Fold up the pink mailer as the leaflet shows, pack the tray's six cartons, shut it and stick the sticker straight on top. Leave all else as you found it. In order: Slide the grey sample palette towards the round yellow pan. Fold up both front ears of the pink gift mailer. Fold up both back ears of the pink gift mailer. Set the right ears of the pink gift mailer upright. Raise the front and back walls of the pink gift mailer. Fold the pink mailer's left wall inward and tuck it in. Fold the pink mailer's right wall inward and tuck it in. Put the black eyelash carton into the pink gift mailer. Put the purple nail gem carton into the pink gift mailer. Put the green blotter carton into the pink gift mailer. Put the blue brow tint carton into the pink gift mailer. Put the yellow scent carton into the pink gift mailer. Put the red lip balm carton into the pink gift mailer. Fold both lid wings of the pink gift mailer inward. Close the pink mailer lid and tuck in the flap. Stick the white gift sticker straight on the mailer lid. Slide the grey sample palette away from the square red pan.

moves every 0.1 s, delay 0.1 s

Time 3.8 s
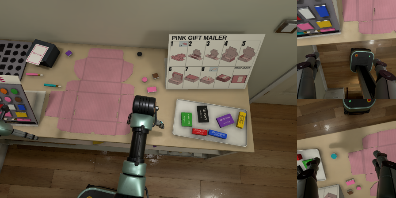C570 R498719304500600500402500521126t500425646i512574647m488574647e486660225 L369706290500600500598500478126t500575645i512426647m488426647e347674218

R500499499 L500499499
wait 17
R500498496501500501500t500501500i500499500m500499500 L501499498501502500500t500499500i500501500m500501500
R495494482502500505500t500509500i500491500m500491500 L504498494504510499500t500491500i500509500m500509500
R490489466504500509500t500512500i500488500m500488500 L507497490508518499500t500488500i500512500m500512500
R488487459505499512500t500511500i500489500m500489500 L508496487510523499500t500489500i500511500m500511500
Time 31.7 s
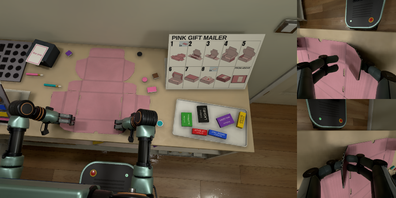C570 R470744305450586503414450505000t500490628i512507630m488507630e494697224 L404743311547588497412547505035t500527630i512475631m488475631e372697233

Lt500499499i500504500m500504500
L498500499i500505500m500505500
R500500499 L496501500i500505500m500505500
L496501500i500505500m500505500
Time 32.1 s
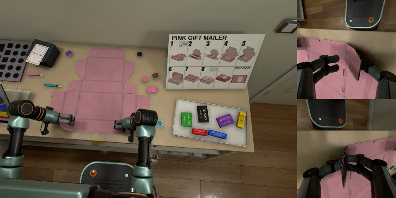C570 R470744305450586503414450505000t500490628i512507630m488507630e494697224 L403743311547588497412547505032t500526629i512478631m488478631e371697233

R499500498 L497500500500500499500i500505500m500505500
R494498497 L502496497500500498500i500505500m500505500
R487496495 L508493495500500497500i500505500m500505500
R483496494t500505498i500493496m500493496 L512493494500500496500i500505500m500505500
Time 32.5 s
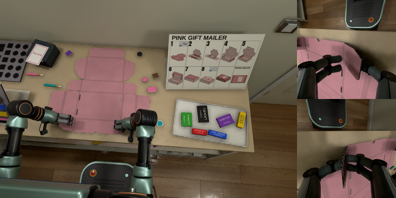C570 R469744305450586503414450505000t500490628i512506630m488506630e493697223 L403743311548588497412548505026t500526629i512483631m488483631e369697233

R483496495501500501500 L512495494i500505500m500505500
R489497497501500502500 L508497496i500505500m500505500
R496498499 L503499498500500499500t500500501i500505500m500505500
L501499499i500505500m500505500
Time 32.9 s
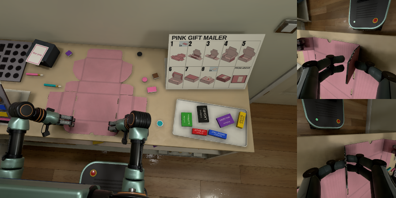C570 R463743303449586504414449505000t500490628i512506630m488505630e486697222 L407741309551586497414551505020t500526629i512489631m488489631e373697231

Li500505500m500505500
Lt500494499i500501499m500500499
Lt500492498i500501498m500501498
Lt500492498
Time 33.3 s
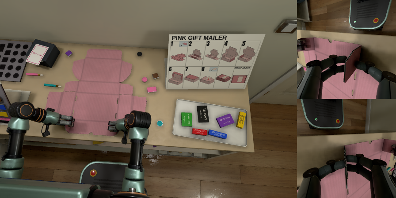C570 R463743303449586504414448505000t500490628i512506630m488505630e486697222 L407741309552586497415552505015t500526630i512494631m488494631e372697231

Lt500493498i500502499m500503499
Lt500495499
R499499499t500504499i500495497m500495497 Lt500496499m500502500
R494494500500500502500t500501500i500498499m500498499 L501495499500500498500t500499500i500501500m500500499
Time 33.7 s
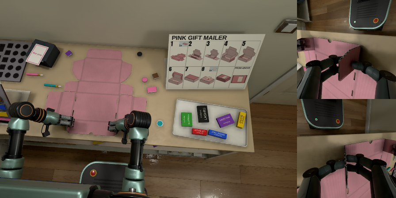C570 R463743303449586504414448505000t500490628i512506630m488505630e486697222 L407741309552586497415552505009t500520629i512494630m488494630e372697231

R489489500500500504500t500499500i500501500m500501500 L501490499500500496500t500501500i500499500m500499500
R487486501500501505500t500498500i500502500m500502500 L501487499500501495500t500503499i500497499m500497499
R486486501500501505500t500497499i500503499m500503499 L501486499500501495500t500504500i500496499m500496499
R486486502501501505500t500496500i500504499m500504499 L500487499499501494500t500504500i500495500m500495500
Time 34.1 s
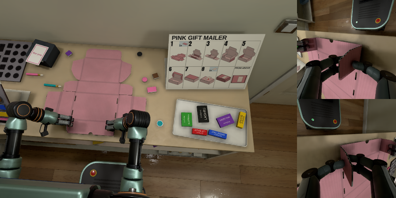C570 R459739304445583504417445506003t500488628i512508631m488507631e484697222 L407737309555583497417555506013t500522629i512493630m488492630e370697232

R486488502501501506500t500488501i500512499m500511499 L501488499499501494500t500509499i500485500m500485500
R484492501501500509500t500480502i500523500m500525499 L510493499500500491500t500515505i500476504m500480504
R482496500501500513500t500473508i500525507m500526507 L519498498500500487500t500522513i500475508m500476508
R483503500501500515500t500470511i500519508m500518507 L520507497499500486500t500521515i500483508m500483508
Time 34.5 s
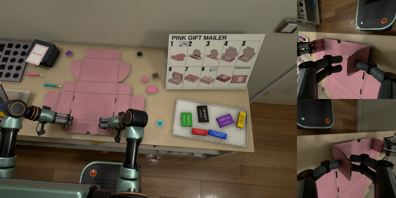C570 R453734305437578506423437506026t500475629i512519630m488518630e481696223 L409733309563577495423563506036t500532630i512480631m488480630e366697232

R485511500501500514500t500476509m500509506 L517515498499500486500t500512510
R488518500501500509500 L512520499500500491500
R492519501t500494502 L505519500t500497501i500499500
R501506506499500499500t500498501m500501501 L498507505500500501500t500498500m500499500
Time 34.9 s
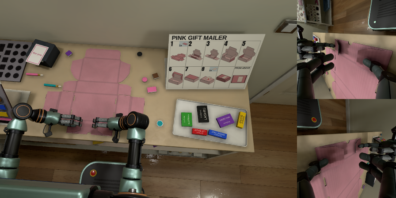C570 R446737306424565507435424505072t500449639i512537638m488537637e484696222 L417737308576565495435576506067t500547644i512463638m488463638e367697232

R506495516499500498500t500501501 L494495515499500502500t500502500
R508491532t500502499 L495491532t500500498
R506493539t500506498 L499492540t500497497
R504496526t500507498 L501496526500500500500t500496497
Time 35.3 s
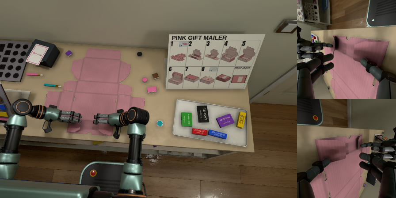C570 R448737312426567506433426505068t500453640i512537638m488538638e485697229 L415737315574567495434575506063t500542643i512462638m488463638e366697239

R502497508500500500500t500506498 L501497507t500500498
Lt500500497
Lt500500497
Rt500501500
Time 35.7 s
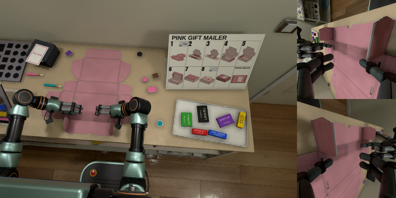C570 R449736319426567506433426505061t500460637i512537638m488538638e487697236 L415736322574567494434575506060t500539640i512462638m488462638e367697245

L500500501
R500500501 L500500502
R500500501 L500500501
hold
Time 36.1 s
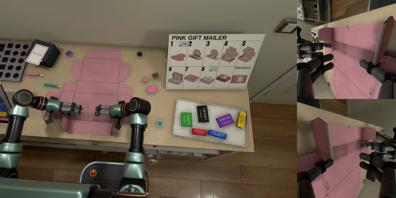C570 R449736319426567506433426505060t500461637i512537638m488538638e487697236 L415736322574567495434575506060t500539637i512462638m488462638e367697245

hold
hold
R499503504500500495500 L497504505500500505500
R497508510499500491500 L495509511501501510500
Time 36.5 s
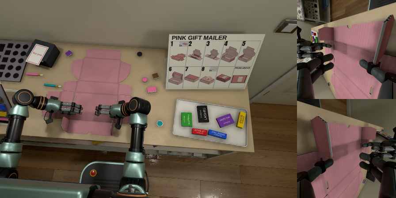C570 R449736320426567506433426505060t500461637i512537638m488538638e487697236 L415736322574567495434575506060t500539637i512462638m488462638e367697246

R496510512499500491500 L495511513501501510500
R497510510499501493500 L496510510501501508500
R498509506500501495500 L498509507
R500507503 L501507503
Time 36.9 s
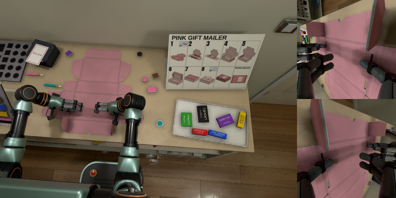C570 R448740324434575505425434507060t500461637i512537638m488538638e481696241 L413741327565576495425565507060t500539637i512462638m488462638e370696250

R507504500 L506504500
R513502498 L513501498
R517501497 L518501498
R518499498t500497501 L517498499t500502501
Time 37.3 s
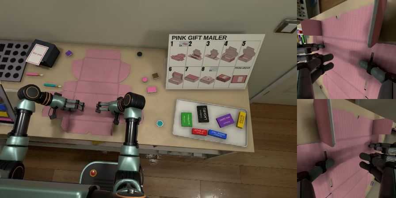C570 R450742325436577506424436506057t500463637i512537638m488538638e483696242 L415743328564577495424564508058t500537637i512462638m488462638e373696251

R516488505t500496501 L507488505500499500500
R516478515500500499500t500496501 L496478515501499501500t500502501
R522481527502500496500t500499500 L484480530502500504500
R531490537503500493500 L476490542504500506500t500499500
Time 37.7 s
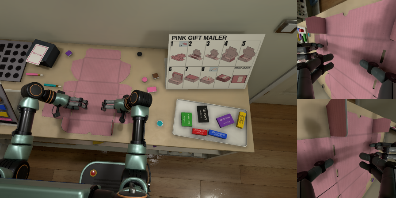C570 R457738328436577506423436507060t500460637i512537638m488538638e489696245 L418738331563577496423563507060t500539637i512462638m488462638e376695254

R534497541504500491500t500501500 L471498546505500508500
R534499541504501490500 L470500545505500509500
R533499539504501490500 L471500544506499509500
R530499535504501491500 L474499540506499508500
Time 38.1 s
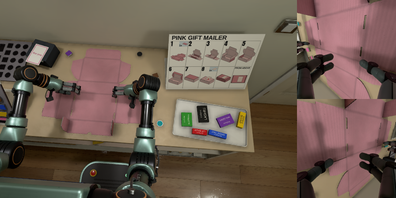C570 R472736345446584510416446504060t500461638i512537638m488538638e496691259 L406736350554584500417554511060t500539638i512462638m488462638e371690270

R520499522503500494500 L483498525504499506500
L494498508
hold
hold
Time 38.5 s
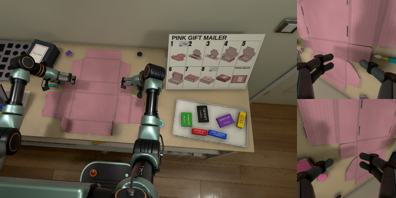C570 R480736355454588513412453502060t500461638i512537638m488538638e500687268 L399737362547588505412547513059t500539637i512462638m488462638e369686279

hold
hold
L500500498
R499499498
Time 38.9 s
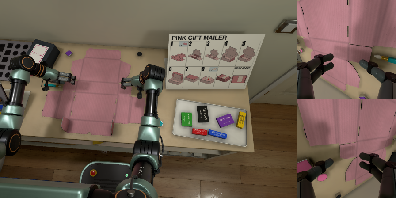C570 R480736355454588513412453502060t500461638i512537638m488538638e499687267 L399736362547588506412546513059t500539637i512462638m488462638e369686278

hold
L500498498
hold
hold
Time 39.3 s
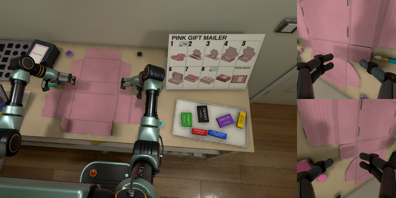C570 R480736355454588513412453502060t500461638i512537638m488538638e499687267 L399736361547588506412546513059t500539637i512462638m488462638e369686278

R491501506 L489502505
R483504511 L480506510
R484509510500500499500 L483510509
R491513506 L491513504500501499500
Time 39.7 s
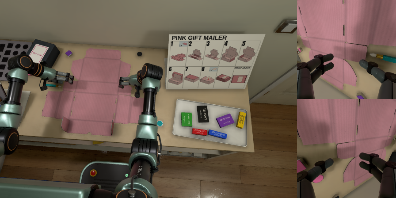C570 R477737357454588513412453502060t500461638i512537638m488538638e497686270 L395738363547588505412546513059t500539637i512462638m488462638e367684280

R497514502 L498514499
R500513500 L501512498
R498508499 L504507498
R496502499 L505503498
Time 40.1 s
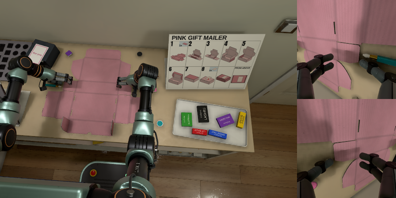C570 R474743359454588513411454502060t500461638i512537638m488538638e495685272 L393744365548587505413547514059t500539637i512462638m488462638e366683282

R495500499 L505501498t500501500
R495500499 L506501498
R495500499 L506500498
R495500499 L506500498
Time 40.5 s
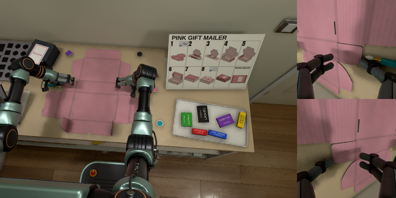C570 R472744359455588513411454502059t500462637i512537638m488538638e494685272 L395745364548588505413547514059t500538637i512462638m488462638e367683282

Lt500501501
L504501499
hold
Lt500499501
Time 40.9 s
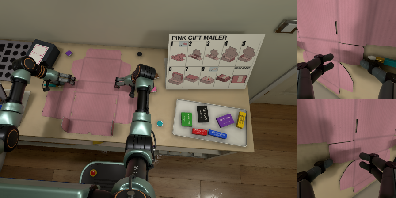C570 R472744359455588513411455502061t500460637i512537638m488538638e493685272 L395744364547588505412546513061t500540637i512462638m488462638e368683282

R498500499t500502500
R498497500 L503498499500500499500t500498501
R498494500t500503500 L504495499
R499492500 L505492499
R500490499 L507490498t500496500
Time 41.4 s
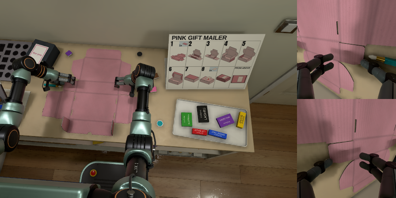C570 R471743359455588513411454503062t500459638i512537638m488538638e493685272 L396743365547588505412546513063t500542638i512462638m488462638e368684282

R502489499t500505499 L510488497t500495499
R502488499 L512489497t500494499
R502488499t500506499 L513489498t500493498
R501489498 L514490498t500492498
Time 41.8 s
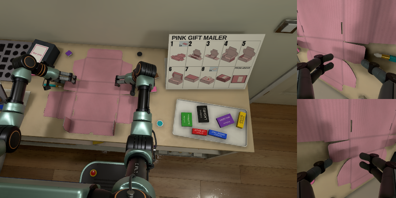C570 R473738359455588513411454503062t500459638i512537638m488538638e493685272 L399739364547588506412546513064t500543638i512462638m488462638e369684281

R499490498t500507499 L514490497t500491498
R498491499 L514490497
R498494499t500508499 L510494497t500491499
Lt500491499
